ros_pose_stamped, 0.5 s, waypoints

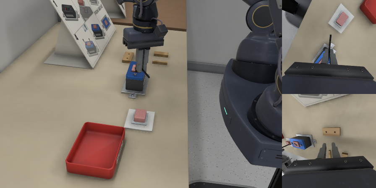R 487 -299 78, 0 42 -91, 0 -91 -42, 18. L 441 -8 110, 1 4 -100, 86 50 2, 4. Base. Camera 376 770 521, 6 -84 -54, -99 -12 6
right_pose: {position: {x: 0.4871, y: -0.2992, z: 0.0779}, orientation: {x: -0.976, y: 0.002, z: -0.002, w: 0.217}}
right_gripper: {position: 0.0181}
left_pose: {position: {x: 0.4414, y: -0.0078, z: 0.1101}, orientation: {x: -0.498, y: -0.867, z: -0.017, w: 0.006}}
left_gripper: {position: 0.0038}
base: {forward: 0.0000, left: 0.0000, turn_left: 0.000}

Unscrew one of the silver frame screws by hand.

right_pose: {position: {x: 0.4836, y: -0.2649, z: 0.0912}, orientation: {x: -0.963, y: 0.210, z: 0.020, w: 0.167}}
left_pose: {position: {x: 0.4550, y: 0.0352, z: 0.1257}, orientation: {x: -0.725, y: -0.688, z: -0.019, w: -0.020}}
left_gripper: {position: 0.0000}
base: {forward: 0.0001, left: -0.0002, turn_left: 0.000}
